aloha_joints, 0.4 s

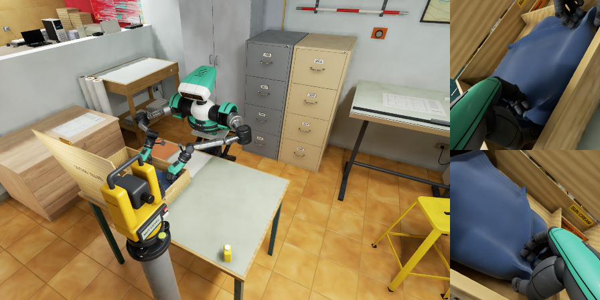R joints 90 41 -72 105 45 -81 62, 618 -110 853, 5 0 -100, 100 -2 5, 35, tips 15 22 124, 21 72 125, 4 72 125, -13 67 122, -28 71 110. L joints 115 47 -101 100 76 -49 28, 622 110 856, 6 0 -100, -86 51 -5, 30, tips 15 -24 125, 21 -71 126, 4 -67 125, -13 -69 122, -28 -69 110. Torso joints 139. Base. Camera 1450 883 1862, -72 -37 -59, -45 89 -1
[2.003, 0.825, -1.764, 1.745, 1.331, -0.851, 0.495, 0.32, 0.015, -0.024, 0.125, 0.021, -0.071, 0.126, 0.004, -0.067, 0.125, -0.013, -0.069, 0.122, -0.028, -0.069, 0.110, 1.573, 0.718, -1.258, 1.826, 0.792, -1.406, 1.082, 0.37, 0.015, 0.022, 0.124, 0.021, 0.072, 0.125, 0.004, 0.072, 0.125, -0.013, 0.067, 0.122, -0.028, 0.071, 0.110, 0.139, 0.000, 0.000, 0.000]

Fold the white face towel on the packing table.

[2.005, 0.825, -1.763, 1.744, 1.332, -0.852, 0.495, 0.47, 0.015, -0.016, 0.124, 0.021, -0.077, 0.125, 0.004, -0.077, 0.126, -0.013, -0.077, 0.121, -0.027, -0.079, 0.109, 1.576, 0.716, -1.256, 1.825, 0.794, -1.409, 1.081, 0.48, 0.015, 0.016, 0.124, 0.021, 0.077, 0.125, 0.004, 0.078, 0.125, -0.013, 0.077, 0.122, -0.027, 0.080, 0.110, 0.139, 0.000, 0.000, 0.000]
